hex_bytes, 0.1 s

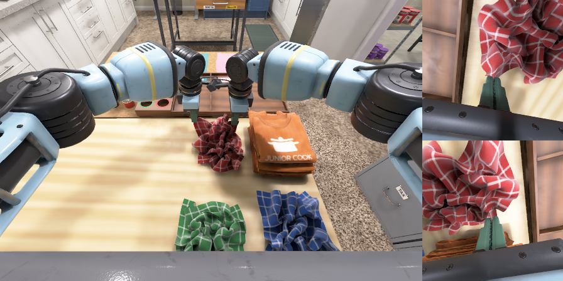R 84 444 427, 0 100 0, 0 0 100, 2. L -61 444 441, 0 100 1, 0 1 -100, 2. Base. Head 0 53. Camera 1273, 0 80 61, 100 0 0

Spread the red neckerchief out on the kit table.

8117E8754800800800FFF7BA82F74F800800800FFF800800800800800
